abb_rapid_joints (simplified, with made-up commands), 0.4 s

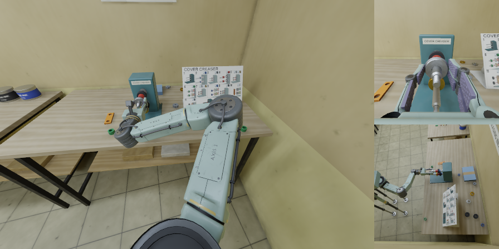R joints 39 107 -103 123 7 -85 -70, 854 115 170, 100 -9 0, -9 -100 0, 52. Torso joints 619. Base. Head -12 40. Camera 239 -17 508, 75 -15 -64, -20 -98 0
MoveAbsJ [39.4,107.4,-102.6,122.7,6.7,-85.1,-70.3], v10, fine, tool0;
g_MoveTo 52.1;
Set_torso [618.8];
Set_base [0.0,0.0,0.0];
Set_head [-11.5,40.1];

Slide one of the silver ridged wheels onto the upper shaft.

MoveAbsJ [39.1,107.1,-102.8,120.8,6.4,-83.5,-70.5], v30, fine, tool0;
g_MoveTo 43.9;
Set_base [0.1,0.0,0.0];
